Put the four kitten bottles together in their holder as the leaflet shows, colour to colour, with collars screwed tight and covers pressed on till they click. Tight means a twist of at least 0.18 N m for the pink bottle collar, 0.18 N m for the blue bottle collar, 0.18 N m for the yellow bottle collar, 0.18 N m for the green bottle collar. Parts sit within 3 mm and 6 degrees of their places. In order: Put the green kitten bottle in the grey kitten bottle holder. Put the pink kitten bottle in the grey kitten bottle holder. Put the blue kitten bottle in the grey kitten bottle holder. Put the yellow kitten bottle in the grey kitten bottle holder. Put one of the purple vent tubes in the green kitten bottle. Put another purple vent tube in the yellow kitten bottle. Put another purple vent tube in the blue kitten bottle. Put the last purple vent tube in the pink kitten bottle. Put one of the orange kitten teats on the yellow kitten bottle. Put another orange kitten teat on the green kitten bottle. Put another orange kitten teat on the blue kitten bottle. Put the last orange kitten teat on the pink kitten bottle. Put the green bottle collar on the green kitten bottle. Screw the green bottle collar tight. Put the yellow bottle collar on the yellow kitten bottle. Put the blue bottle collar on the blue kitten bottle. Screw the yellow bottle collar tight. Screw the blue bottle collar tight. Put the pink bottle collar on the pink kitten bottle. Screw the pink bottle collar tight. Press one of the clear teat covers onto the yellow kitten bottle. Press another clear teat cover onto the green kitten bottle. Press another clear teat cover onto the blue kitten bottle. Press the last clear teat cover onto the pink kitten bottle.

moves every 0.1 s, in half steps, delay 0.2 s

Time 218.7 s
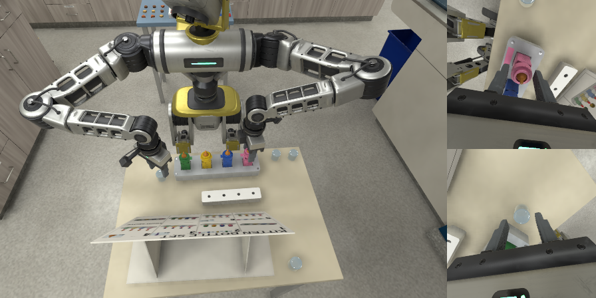C553 R442681362500600499416500554050e371622374 L520673376500600500524500403046e588593381

L500498498500398500500
L500500500500390500500
L500500500500388500500e500504500
L500500500500388500500
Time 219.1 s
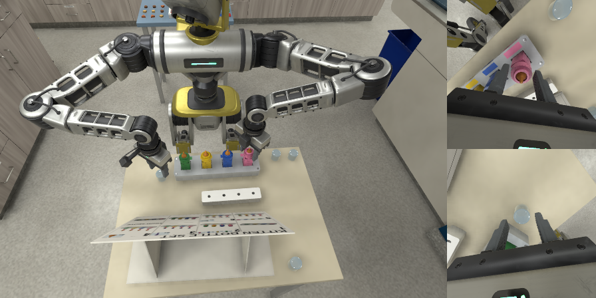C553 R442681362500600499416500554050e371622374 L520673376500600500577500436046e588594381

L500500500500386500500
L500500500500386500500e506506502
L500500500500386500500
L500500500498386500500
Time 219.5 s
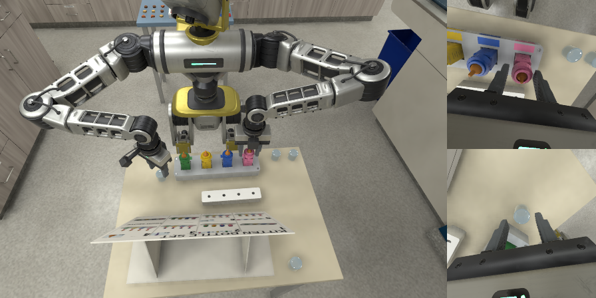C553 R442681362500600499416500554050e371622374 L520673376500600500599500514046e588595381

L500500500498388500500e500504500
L500500500500388502500
L500500500500386502500
L500500500500386500500e502504500
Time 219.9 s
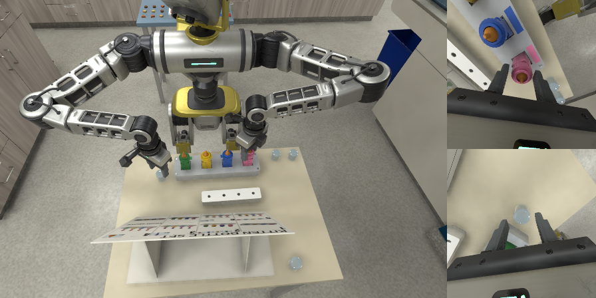C553 R442681362500600499416500554050e371622374 L520673376500600499557500582046e589597381

L500500502500388500500
L500500500500388500500
L500500500500386500500e502502500
L500500500500386500500
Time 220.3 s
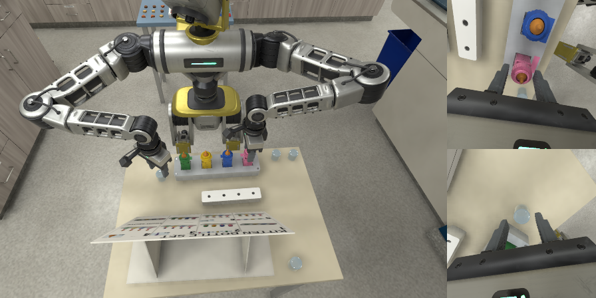C553 R442681362500600499416500555050e371622374 L520673377500600500477500597046e589598381

L500500500500388500500
L500500500500388500500e500504500
L500500500500386500500
L500498500500386500500
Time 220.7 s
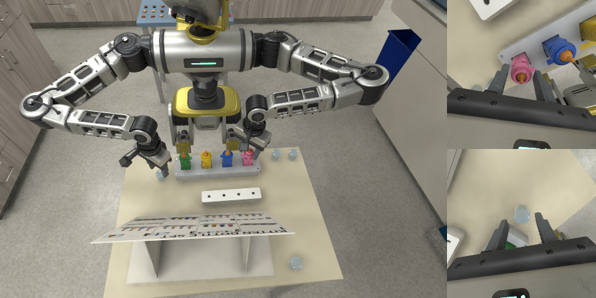C553 R442681362500600499416500555050e371622374 L520673376500600500413500549046e590599382

L500500500500388500500e500506500
L500500500500400500500
L500500500500420500500
L500500500500448500480
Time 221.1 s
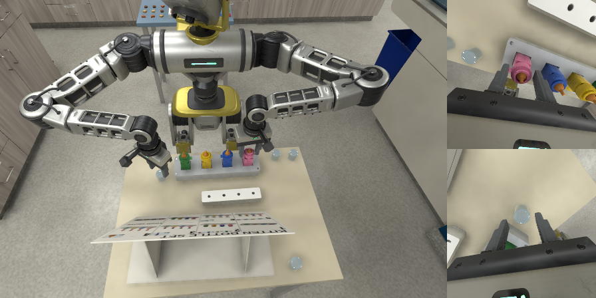C553 R442681362500600499416500554050e371622374 L520673376500600500405500469046e590600382

L500500500500476500500
hold
hold
L500500500500520500500
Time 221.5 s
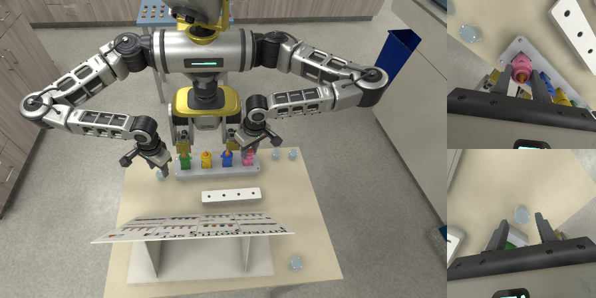C553 R442681362500600499416500554050e371622374 L520673376500600500420500441035e590601382

L500500500500554500500e500494500
L500500500500584500500
L500500500500602500500e496488498
L500500500500610500500
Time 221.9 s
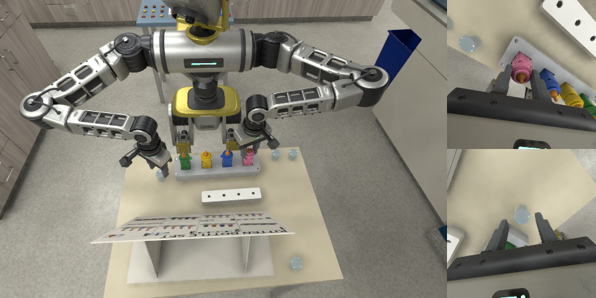C553 R442681362500600499416500554050e371622374 L520673376500600500407500463035e590601382

L500502500500614500500
L500502500498614500500
L500502500498614500500e500492500
L500502498500614500500
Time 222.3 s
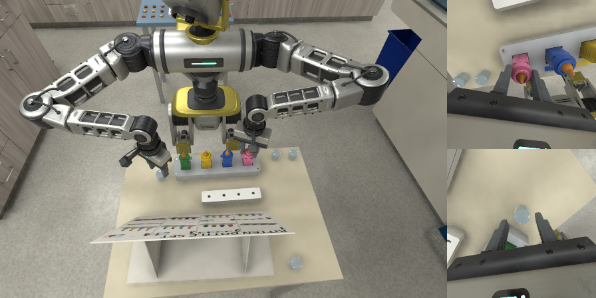C553 R442681362500600499416500555050e371622374 L520673376500600500409500542035e590600382

L500502498500614498500
L500502498498614500500e494492498
L500502498498614500500
L500502498498614500500
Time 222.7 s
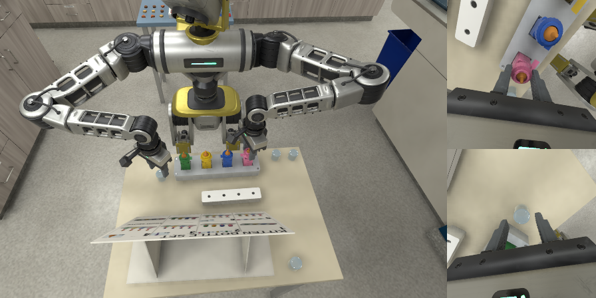C553 R442681362500600499416500555050e371622374 L520673377500600500470500595035e589598381

L500502498498614500500
L500502498498612500500e496492498
L500502498498612500500
L500502498498614500500
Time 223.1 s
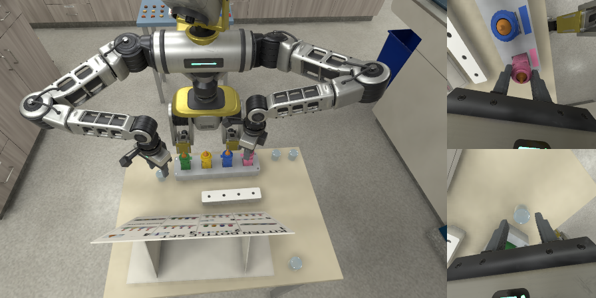C553 R442681362500600499416500554050e371622374 L520673377500600500551500586035e589597381

L500502498500614500500
L500502498500614500500e496490498
L500502498498614500500
L500502498498614500500
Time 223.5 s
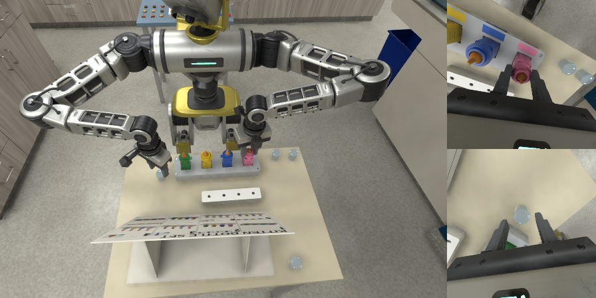C553 R442681362500600499416500555050e371622374 L520673377500600500598500521035e589596381

L500502498500614500500
L500502498500612500500e494492498
L500502500500612500500
L500502500500602500500
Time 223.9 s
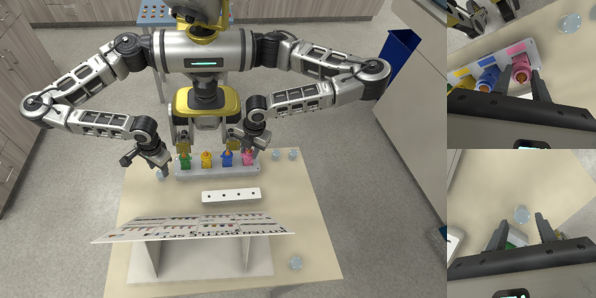C553 R442681362500600499416500554050e371622374 L520673376500600500581500441035e588595381

L500502500500580500500
L500502500500552500500
L500502500500524500500
hold
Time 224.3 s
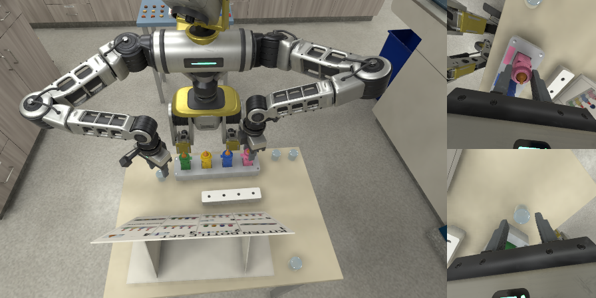C553 R442681362500600499416500554050e371622374 L520673376500600500528500404035e588594381

hold
L500502500500500500514
L500502500500500500511
hold
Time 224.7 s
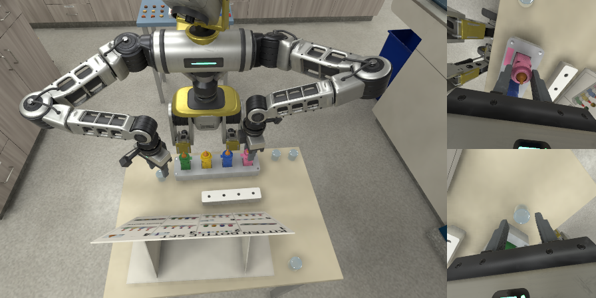C553 R442681362500600499416500554050e371622374 L520673376500600500522500402035e588594381

hold
L500500500500492500500
L500500500500464500500e500496500
L500500500500430500507
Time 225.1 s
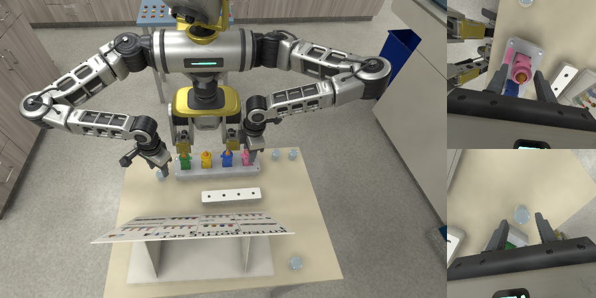C553 R442681362500600499416500554050e371622374 L520674376500600500522500402049e588594381

L500498500500404500500
L500500500500392500500e500504500
L500500500500388500500
L500500500500386500500
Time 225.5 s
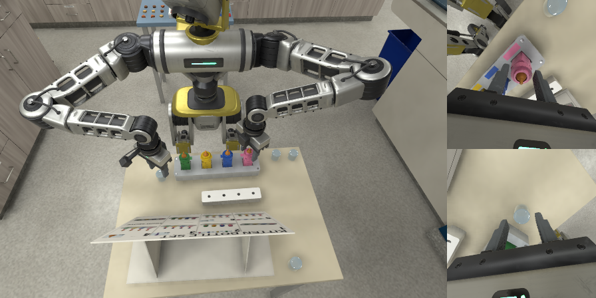C553 R442681362500600499416500554050e371622374 L520673376500600500570500428046e588594381

L500500500500386502500e500504502
L500500500500386502500
L500500500500388500500
L500500500500388500500
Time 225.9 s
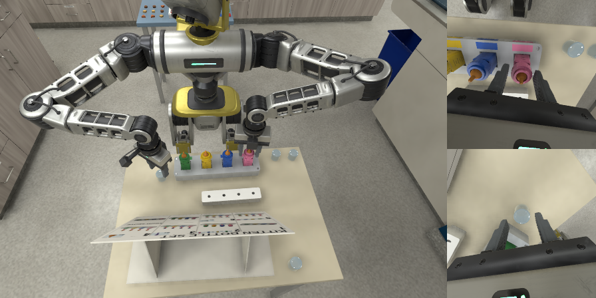C553 R442681362500600499416500554050e371622374 L520673376500600500600500503046e588595381

L500500500500386500500e500504500
L500500500500386500500
L500500500500386500500
L500500500500386500500e502508500
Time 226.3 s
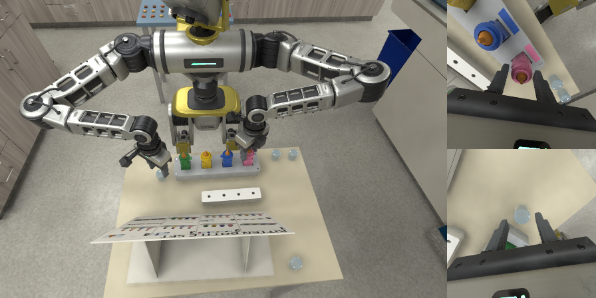C553 R442681362500600499416500555050e371622374 L520673376500600500565500576046e589597381

L500500500500386500500
L500500500500388500500e500502500
L500500500498388500500
L498500500498386500500
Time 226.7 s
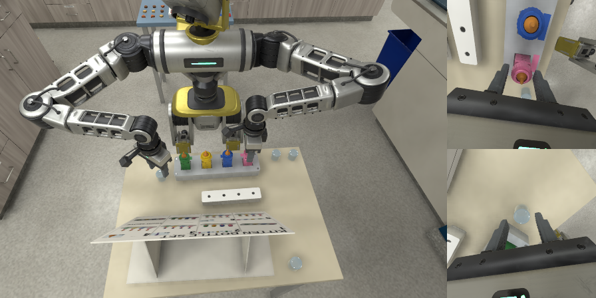C553 R442681362500600499416500555050e371622374 L520673376500600500487500599046e589598381

L500500500500386502500e504506504
L500500500500386502500
L500500500500386500500
L500500500500386500500e500506500
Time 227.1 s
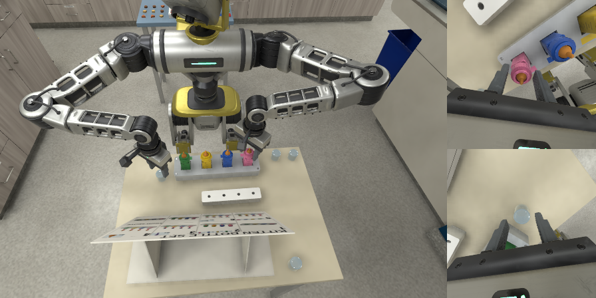C553 R442681362500600499416500555050e371622374 L520673376500600500418500557046e590599382

L500500500500388500500
L500498500500392500500
L500500500500408500500
L502500500500432500480e498500500
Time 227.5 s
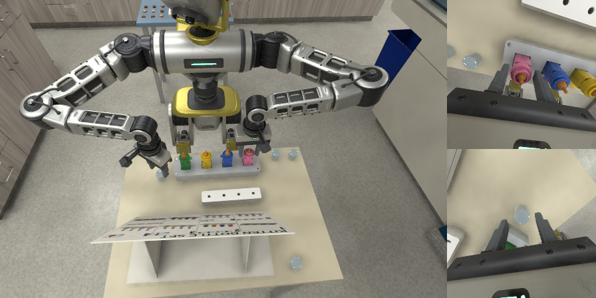C553 R442681362500600499416500554050e371622374 L520673376500600499402500478046e590601382

L500500500500464500500
L500500500500488500500
hold
L500500500500506500500
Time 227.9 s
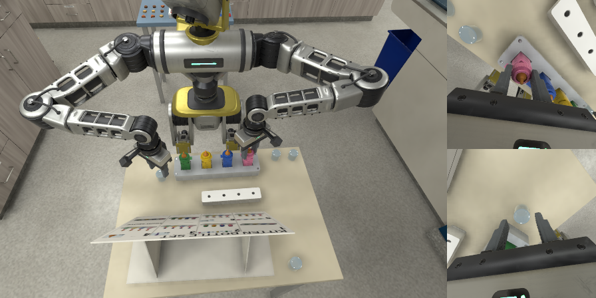C553 R442681362500600499416500554050e371622374 L520673376500600499420500441035e590601382

L500500500500536500500
L500500500500570500500
L500500500500596500500e498494500
L500500500500608500500
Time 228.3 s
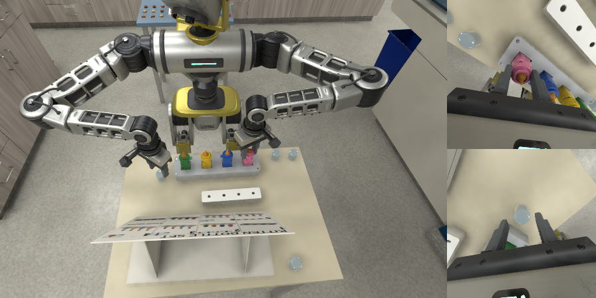C553 R442681362500600499416500555050e371622374 L520673376500600499410500456035e590601382

L500500500500612500500
L500500500500612498500e496490496
L500500500500614498500
L500500500500614498500
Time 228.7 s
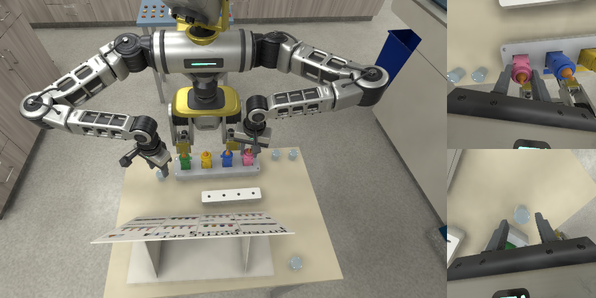C553 R442681362500600499416500554050e371622374 L520673376499600500405500532035e590601382

L502500498500614500500e498490500
L502500498500614500500
L500500498498614500500
L500502498498614498500e498492496
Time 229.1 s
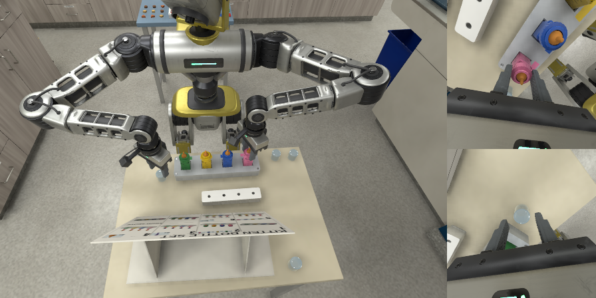C553 R442681362500600499416500554050e371622374 L520673376499600500460499592035e589599382

L500502498498614498500
L500500498498612500500
L500500498498612500500e500490500
L500500498498614500500
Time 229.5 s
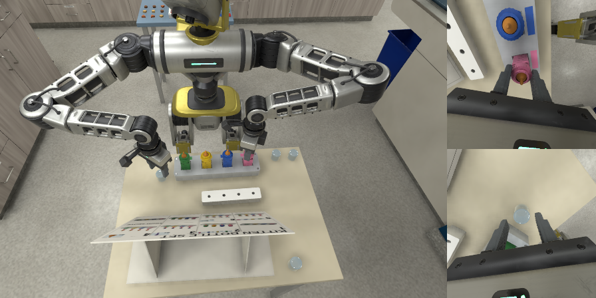C553 R442681362500600499416500555050e371622374 L520674377500600500541499591035e589597381

L500502498500614500500
L500502498500614500500e496492498
L500502498500614500500
L500502498500614500500
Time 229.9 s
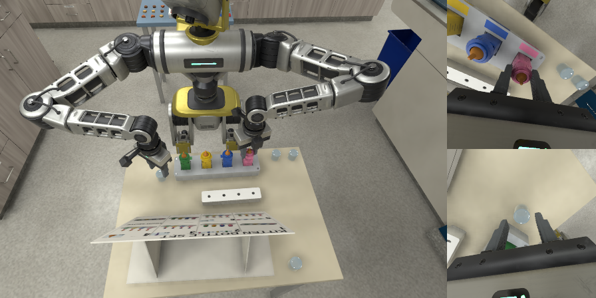C553 R442681362500600499416500554050e371622374 L520674377500600500595499531035e588596381

L500502498500614502500e500494502
L500502498500612502500
L498502500498612500500
L498502500498610500500
